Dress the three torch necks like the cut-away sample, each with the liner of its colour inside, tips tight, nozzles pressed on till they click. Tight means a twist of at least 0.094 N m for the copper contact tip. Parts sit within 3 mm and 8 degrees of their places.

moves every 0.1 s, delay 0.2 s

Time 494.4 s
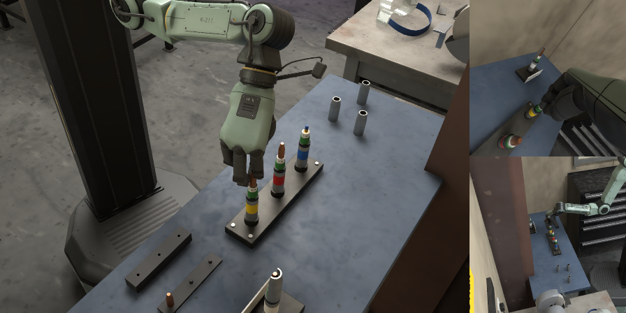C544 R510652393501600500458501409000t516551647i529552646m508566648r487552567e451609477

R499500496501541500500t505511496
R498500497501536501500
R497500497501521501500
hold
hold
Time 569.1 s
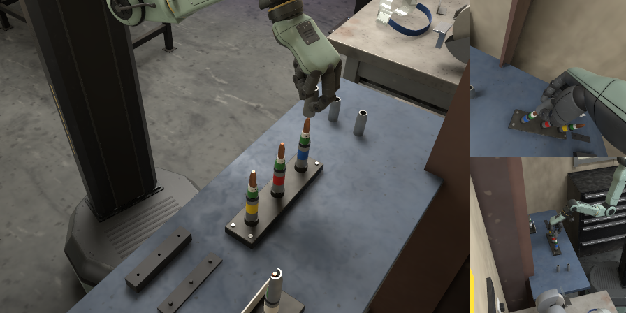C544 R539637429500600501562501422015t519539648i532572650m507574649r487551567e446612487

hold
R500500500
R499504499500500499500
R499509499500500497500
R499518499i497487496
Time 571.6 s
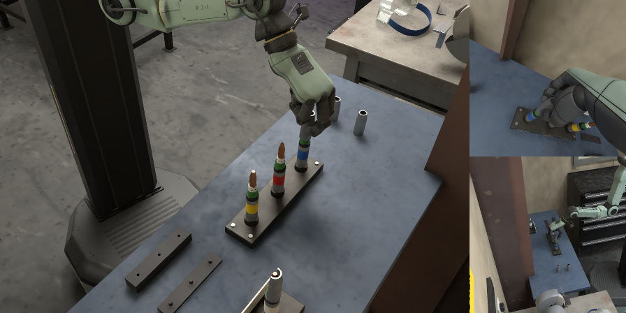C544 R539651429503600500562498422015t519539648i532571650m507573649r487551567e441613489

R500508501t505530489i496483493m500487495
R500512501t505531488
R499516501
R499517500
R499514500
R499512500
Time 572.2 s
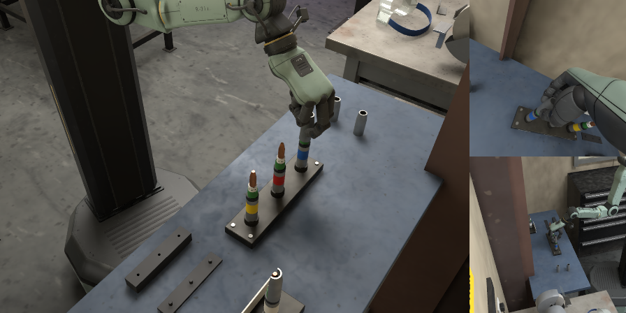C544 R539653429503600500562498422014t519539648i531571650m507573649r487551567e441613490

R499511500
R500512500t504531487i497485494m500486494
hold
hold
hold
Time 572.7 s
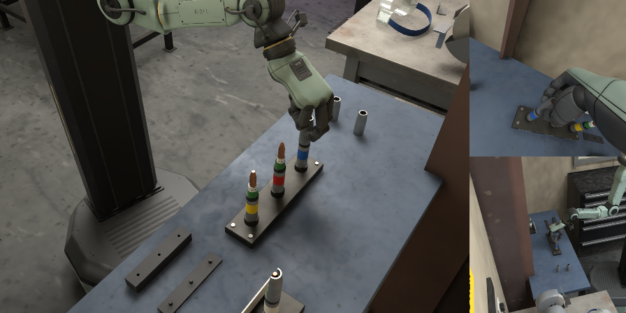C544 R539655429503600499562498422014t519539648i531570649m507573649r487551567e441614490

R499505500t502517496i499493498m500493498
R499501500t500501500i500500501m500500501
R500500500t500499500i499500500m500500499
Ri499500499m500501499
R499500501t500500499i500500499
R499499501i500501499m500501500
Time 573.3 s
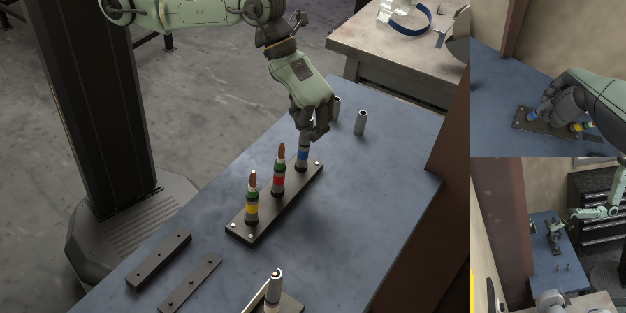C544 R539655429502600500562499422017t519536649i531572650m507573649r487551567e441614490

R500498500t500496500i500504500m500505501r500500501
R500495500t500492501i500511500m500510501r500498506
R500483500t500492501i500513500m501513501r500499506
R500471502i500508500m501507500r500499506
R503463507500501500500i500502500m501501500r500499506
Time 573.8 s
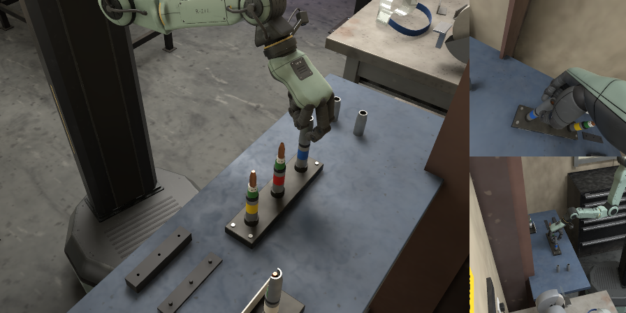C544 R539654429502600500562499422027t519533648i531577650m507579649r487551569e441614490

R508465514r500499505
R516484526500502501500r500499504
R522505536500503502500
R524518542500503502500
R523521543501503501500r500500501
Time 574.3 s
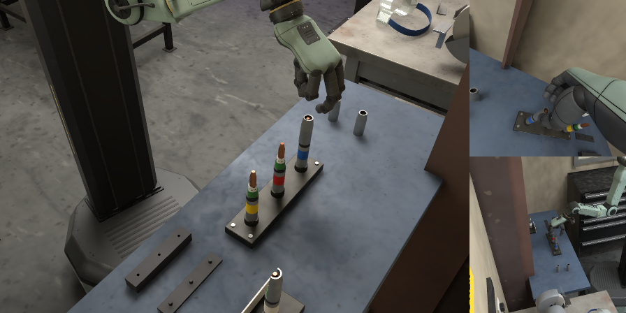C544 R542639435502600500561498420039t519528649i531585650m508585649r487549578e445613489

R521522541501503500500
R521522539500503500500
R522524539500503500500
R522527539501503500500
R520528537501502500500
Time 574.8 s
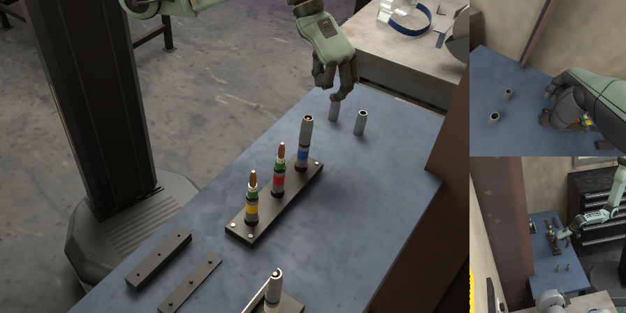C544 R555650458500600500555500417039t519527649i531585650m508585649r487549580e451611495

R517527532500502500500
R512524522
R507521513501501500500
R502512505501500500500
R500504501
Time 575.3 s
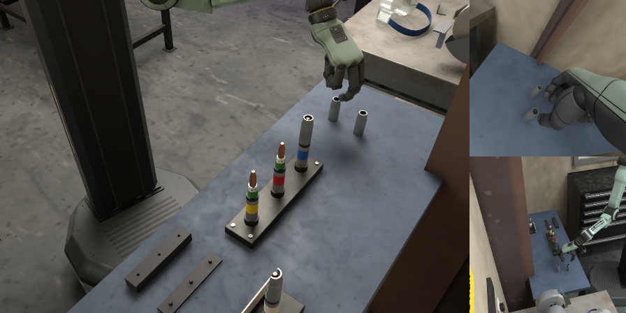C544 R565665476499600499552500414039t519527649i531585650m508585649r487549580e459609500

hold
hold
R500502502
R500505504
R499514503
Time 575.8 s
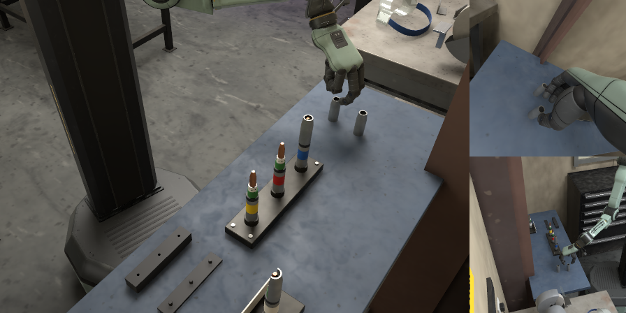C544 R565668477499600500552501414039t519527649i531585650m508585649r487549580e460609500

R499523500
R500524499
R501519500t501502500i500499500m500499500
R500511501t501505500i500496500m500496500
R500504501t500505500
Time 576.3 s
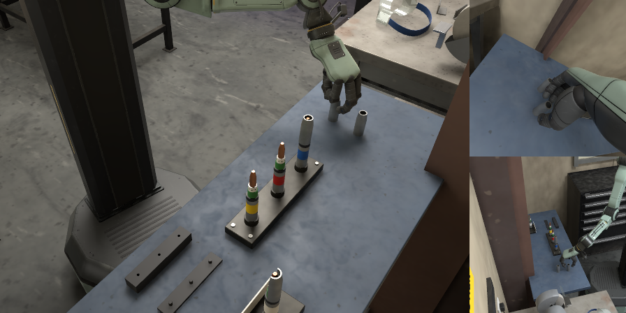C544 R565676478499600500552501414039t519527649i531585650m508585649r487549580e461608500

Rt500505500i500496500m500496500
Rt500505500i500496500m500496500
Rt500504500i500496500m500496500
Rt500504500i500496500m500496500
Rt500504500i500496500m500496500
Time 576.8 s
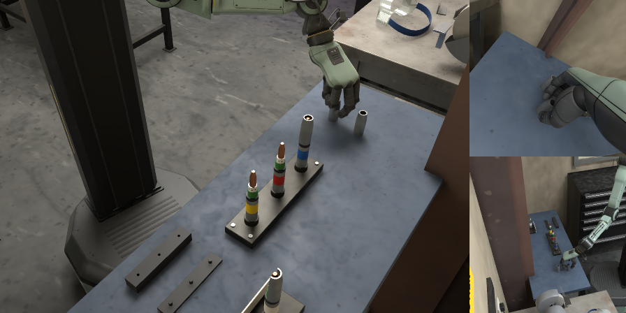C544 R565679479499600500552501414027t520534649i531580650m508580649r487549580e461608501

Rt500504500i500496500m500496500
Rt500499500i500496500m500501500
Ri500496500m500501500
Rt500502499i499500500m500499500
Rt501511498i499497499m500495499r500500498
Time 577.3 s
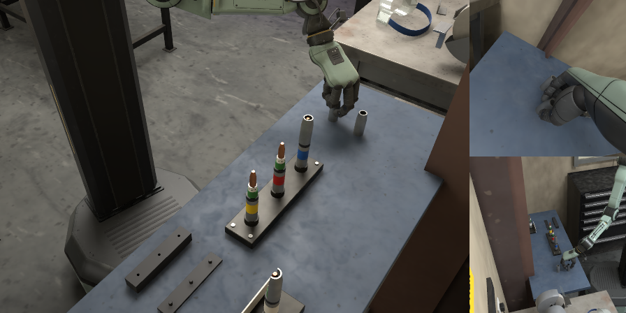C544 R565679479499600500552501414019t520537649i531574650m508576650r487549580e461608500

R500498500t501516496i499495498m499493498r500500496
R500494500t501513497
R500490500t501513496i499493498m499492497r500500496
R499488500t501515495i499492497m500491496r500500497
R499492500t501516495r500500497
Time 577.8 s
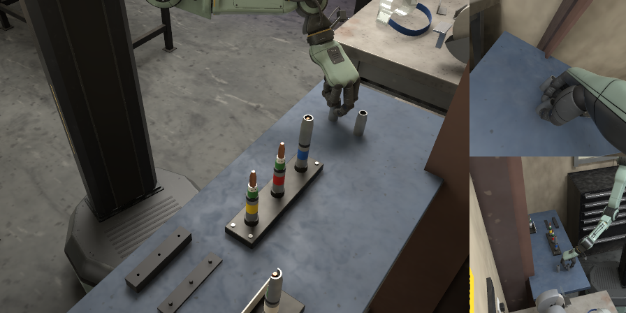C544 R565678479499600500552501414016t520539649i531573650m508576650r487549577e461608500

Rt501518494i498491497m500491496r500501497
Rt501520493i498491497m500490496r500501497
Rt501522493i498490497m499489496r500501497
R499497499r500501497
R495486494r500501497
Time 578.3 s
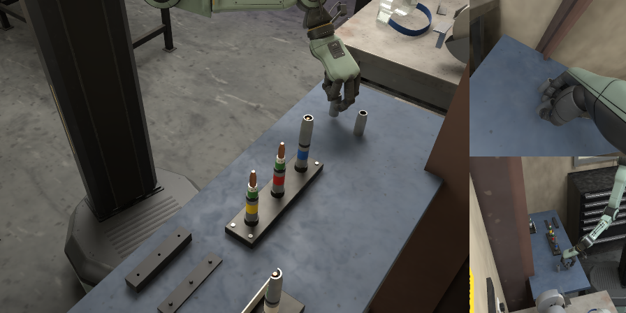C544 R565675479499600500552501414015t520540648i531572649m508575650r487550572e460608500

R490474487
R486467477
R483465468
R482466466500499500500
R481466467
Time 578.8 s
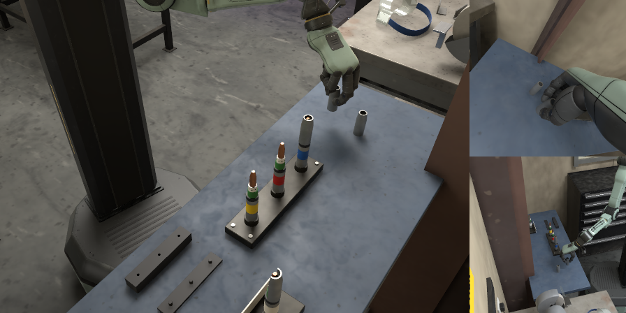C544 R562665473500600500552500414015t519540648i531572650m507575650r487551568e456610499

R480466467500499501500
R480466466
R480468466
R480469465
R479470463499499501500
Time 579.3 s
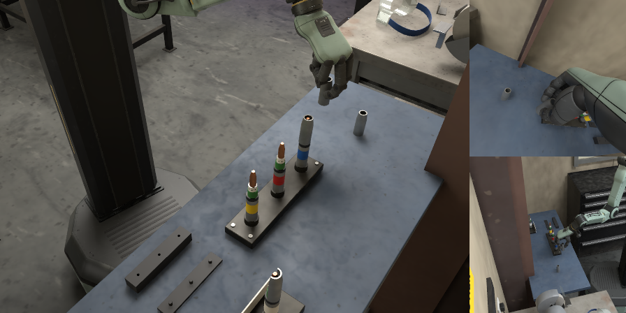C544 R551646454500600501553501415015t519540648i531572650m507575650r487551568e450612494

R478471462
R478473463500500500500
R477477462500500500500
R475483460
R474491458500499500500
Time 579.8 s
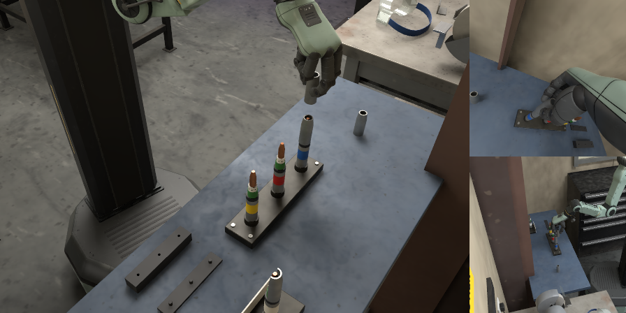C544 R539630434500600501554501416015t519540648i531572650m507575650r487551568e449612488

R476506461
R480519467
R487524480499500501500
R494523491
R498515498
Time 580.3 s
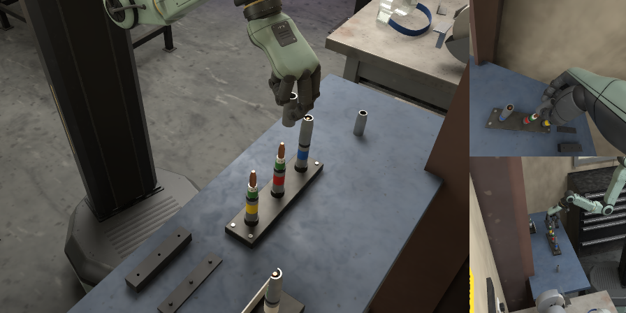C544 R526630413500600501555501417015t519540648i531572650m507575650r487551568e445612482

hold
hold
R500507500498500499500
R501515500497500499500t501520493m500488495r500501499
R500520500498500499500
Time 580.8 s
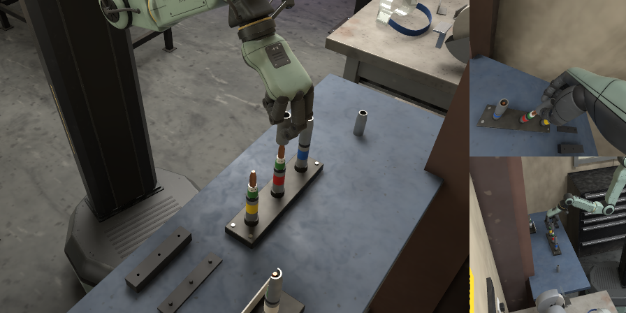C544 R524636410499600500555501417015t519540648i531572650m507575650r487551568e443612483

R500521500
R500517500
R500512500
R500507499
R500504499
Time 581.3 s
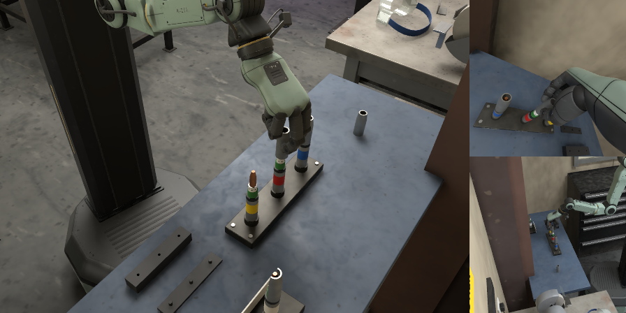C544 R525646410500600498555498417015t519540648i531572650m507575650r487552567e439613486

R500503500
R500503501
R499503501
R498502501
R498502500
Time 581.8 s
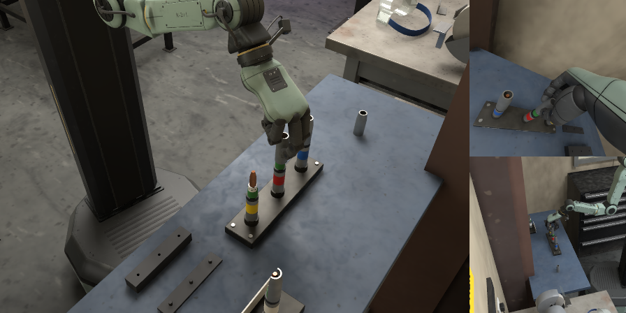C544 R525649410500600498555498417015t519540648i531572650m507575650r487552567e439614486

R499503499
R500504499
R501505499
R500506500
R499508500
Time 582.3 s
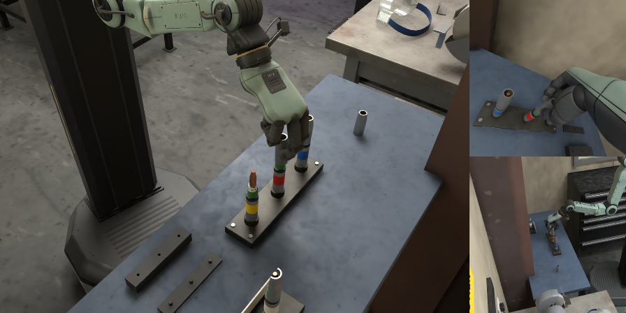C544 R524650410501600497555498417015t519540648i531572650m507575650r487552567e438614487

hold
R498507500
hold
hold
R498501500
R498496500
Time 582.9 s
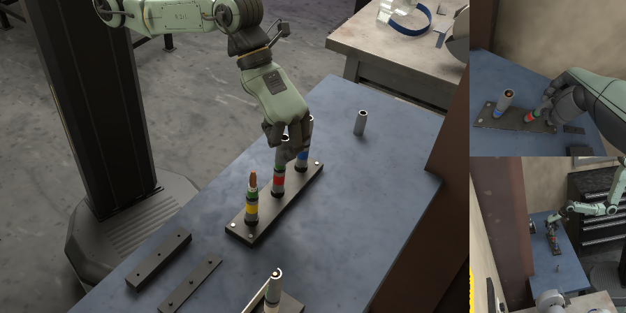C544 R525650410501600497555497417014t519541648i531572650m507575650r487552567e438614487

R498496500
R499498500
R501500500
R501503500
R500504501
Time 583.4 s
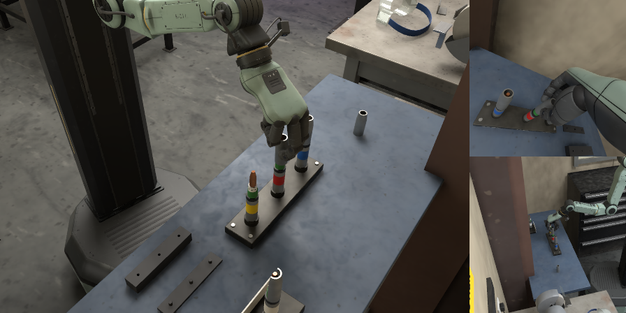C544 R524650410500600498555498417015t519540648i531572650m507575650r487552567e438614487

R499504502
R498504501t501520493i497489496m500488494
R497504500
R498504499
R499505499
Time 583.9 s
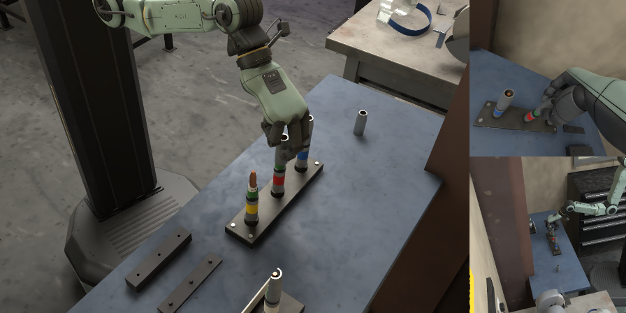C544 R525650410501600497555497417014t519540648i531572650m507575650r487552567e438614487

R500505499
R500506500
R499507501
R498508500
hold
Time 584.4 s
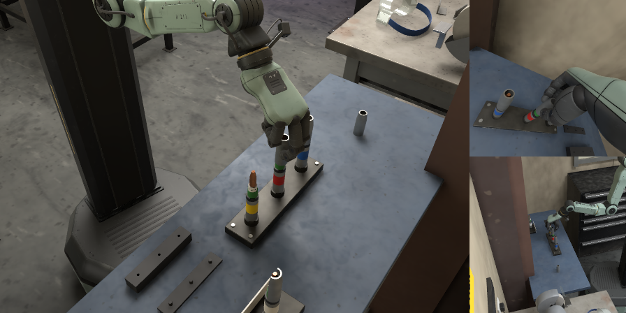C544 R525650410501600497555497417015t518540648i530572649m507575649r487552567e439614487

R497507500
hold
hold
R497501500
R498496501
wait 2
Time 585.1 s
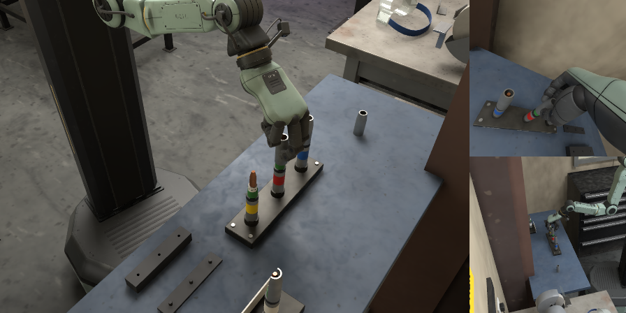C544 R524650410501600498555498417015t518540648i530572649m507575649r487552567e438614487

R500500501
R501502502
R500503502
R498503501
R497503499
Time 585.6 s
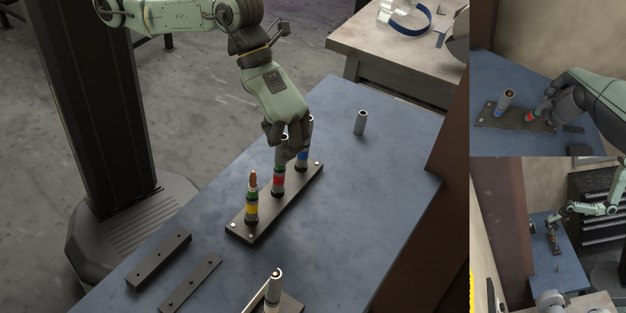C544 R525650411501600497555497417015t518540648i530572649m507575649r487552567e438614487

R498504498
R500504499
R501504499
R501504500
R500505501
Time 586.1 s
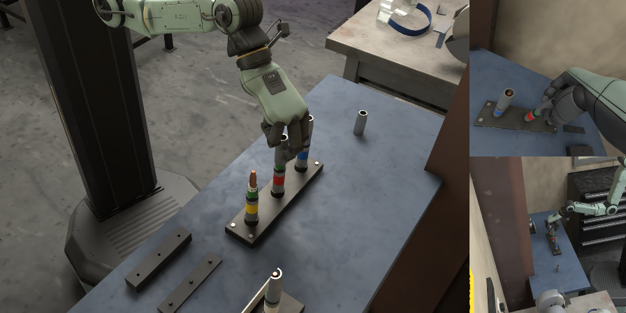C544 R525650410501600497555497417015t518540648i530572649m507575649r487552567e438614487

hold
R498506500
Rm501489496
hold
R499506500
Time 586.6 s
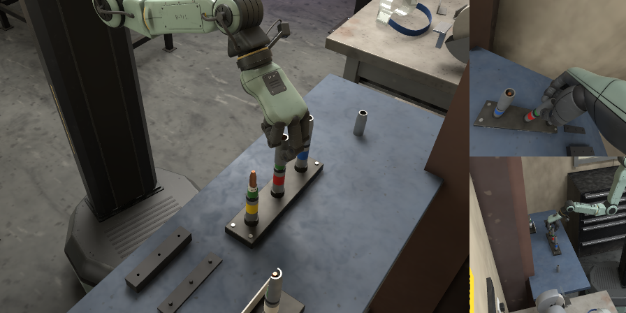C544 R525651410501600497555497417015t518540648i530572649m507575649r487552567e438614487

hold
Rt502525491i498488495m499488495
R499507500t503529489i498485495m499486494
R499508500t503530488m499485494
R498511500i498485495
R498515500
R499517500
R499514500
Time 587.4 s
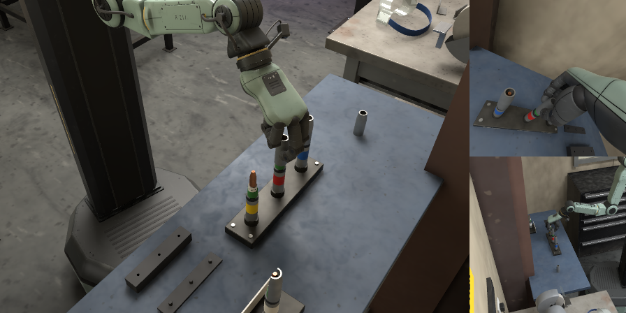C544 R525651410501600497555497417014t518540648i531571649m508575649r487552567e438614487

R499512500
R499511500
hold
R499511500
hold
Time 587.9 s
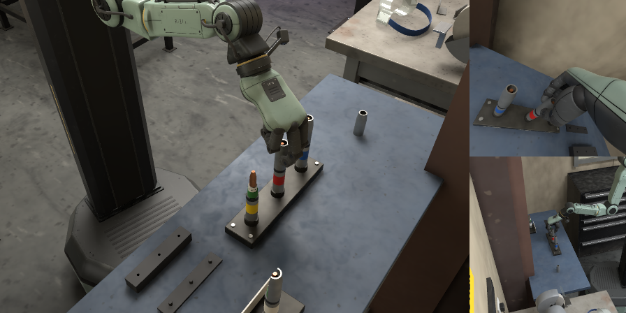C544 R525654410501600497555497417014t518540648i531571649m508575649r487552567e438614488

Rt505532487i497488495
R499510501t504524492i498491497m499489496
R499505501t501508498i499497499m500496499
R498500500t500499500i500499500m501500500
R498500500i500500499m501500500
R499500501t500499500i500500499m500500499
R499499501i500501500m500501500
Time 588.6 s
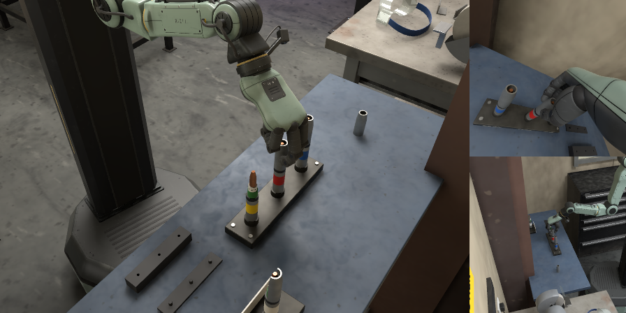C544 R524654410501600497555498417017t518538648i532572650m509576649r487552567e437614488

R499498500t500497499i500502500m500503499
R500498499t500493500i499508501m500507500r500499504
R500495499t501490500i500512500m499511500r500498506
R501482499i499510501m500507501r500499507
R503469500i499504500m500502500r500499507
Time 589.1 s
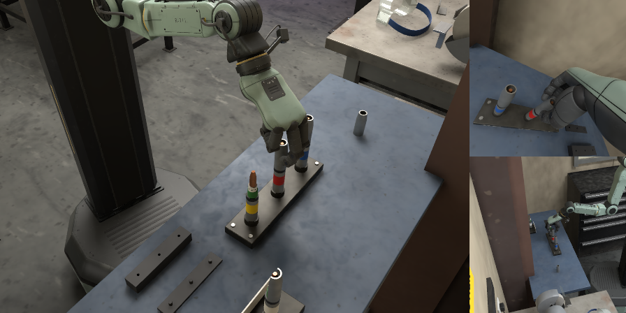C544 R524653410500600498555498417028t518534648i531578650m508582649r487551569e438614488

R510463508i499500500m500498500r500499506
R519465518r500498505
R528481529501499501500r500499503
R535499536501498501500
R538512538
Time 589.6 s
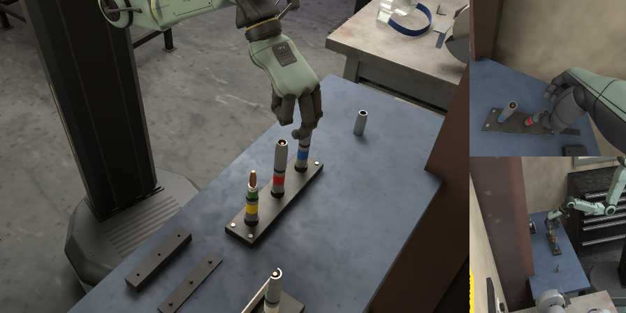C544 R530637416501600497555497417039t519528648i531585650m508585649r487548579e442613485

R539516537501498500500
R537520536
R536523535
R535524535501499499500
R534526534501498500500
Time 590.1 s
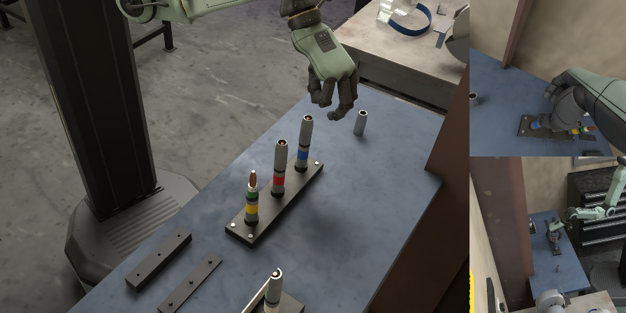C544 R550645436499600499557499418039t519528648i531585650m508585649r487548580e451611488

R534526533501498500500
R535526533501498499500
R534526532
R532524531501499499500
R525521524
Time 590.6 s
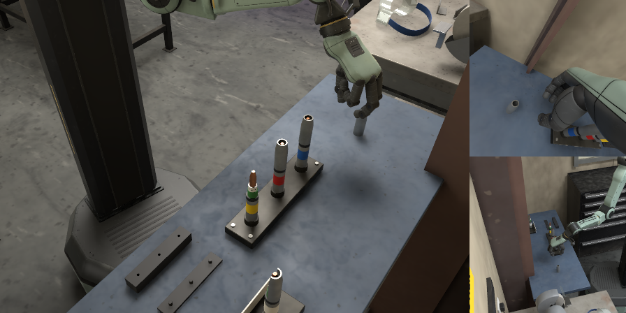C544 R570659455499600500560500420039t519528648i531585650m508585649r487548580e462607492

R517517517
R508509508
R501502502
hold
hold
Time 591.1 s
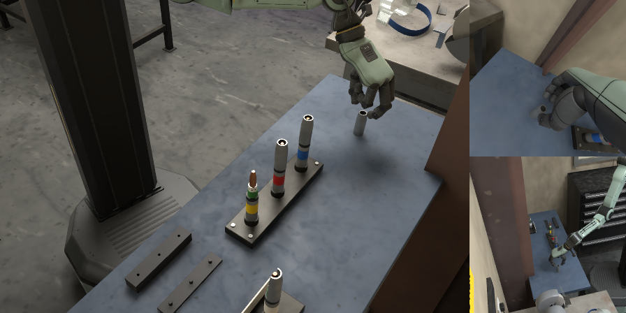C544 R579668465499600500560501420039t519528648i531585650m508585649r487548580e473602495

R500509499
R499518499
R499520499
R500517500
R500514500
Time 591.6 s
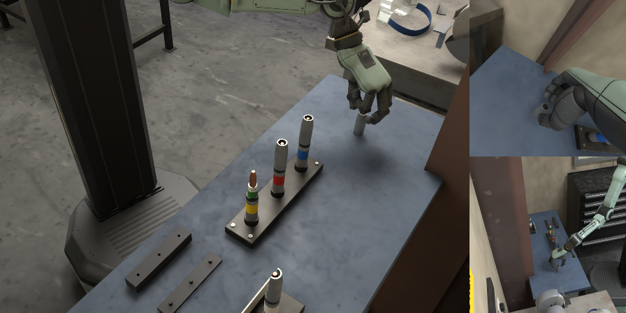C544 R579673464499600501560501420039t519528648i531585650m508585649r487548580e473602494

R499512500t500501500i500499500
R499507500t500504500i500496500m500496500
R499503500i500496500
R500501500i500496500
Rt500503500i500496500m500496500
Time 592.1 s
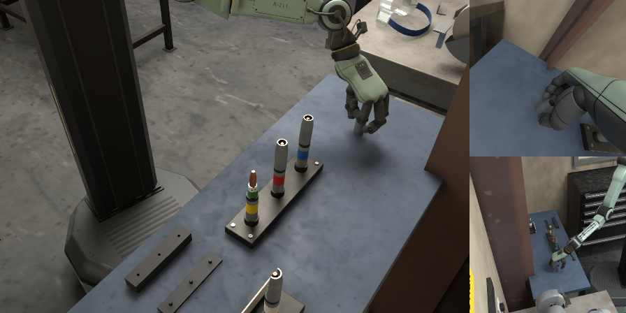C544 R579679464499600500560501420034t519530648i531583650m508583649r487548580e474602494

Ri500496500
Rt500503500i500496500m500496500
Rt500503500i500496500m500496500
Rt500503500i500496500m500496500
Rt500503500i500495500m500496500
